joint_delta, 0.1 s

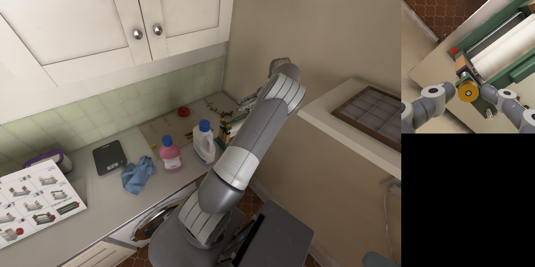R joints 91 52 23 61 -37 86 -130, 209 -678 222, 9 5 -99, 84 53 10, 33, tips 0 -29 176, 30 122 159, 0 27 178, -30 125 157. Torso joints 905. Base. Head -49 49. Camera -9 98 861, 43 -49 -76, -75 -66 0

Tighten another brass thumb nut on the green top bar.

R500500500500500499502499t500500500i500503497m500500500r500500500 B500500500 E501500
